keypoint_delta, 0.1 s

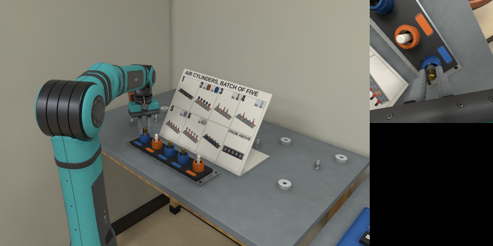R -151 601 1175, 0 100 0, -92 0 -39, 19. Base. Camera 664, 1 43 90, 100 -1 0

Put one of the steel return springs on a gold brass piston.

R500500499492500498508501505
